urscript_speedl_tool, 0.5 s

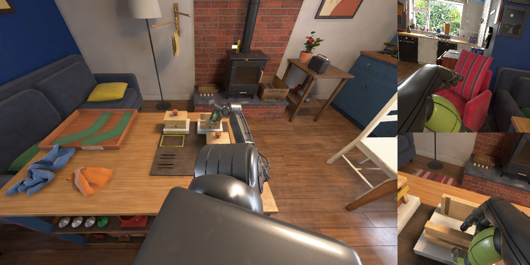R 72 548 679, -42 90 5, 8 -2 100, 18, tips 15 23 125, 15 69 126, 7 44 66, -10 41 59, -22 39 53. L -515 304 -144, -54 56 63, 84 38 39, 96, tips 15 12 123, 21 -106 124, 4 -106 125, -13 -107 122, -28 -104 102. Base. Head -71 43. Camera 642, 0 69 73, 100 0 0

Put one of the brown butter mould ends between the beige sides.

speedl(in_tool([0.005, -0.001, -0.020, 0.00, 0.00, 0.00]), a=5) # right
rq_move(205) # right
set_thumb([0.000, 0.002, 0.000]) # right
set_index([0.000, 0.000, 0.000]) # right
set_middle([-0.001, 0.000, 0.012]) # right
set_ring([0.000, -0.002, 0.009]) # right
set_little([-0.001, 0.002, 0.007]) # right
speedl(in_tool([0.000, 0.000, 0.000, 0.00, 0.00, 0.00]), a=5) # left
rq_move(0) # left
set_thumb([0.000, 0.000, 0.000]) # left
set_index([0.000, 0.000, 0.000]) # left
set_middle([0.000, 0.000, 0.000]) # left
set_ring([0.000, 0.000, 0.000]) # left
set_little([0.000, 0.000, 0.000]) # left
set_base([0.000, 0.000, 0.000])
set_head([0.00, 0.00])
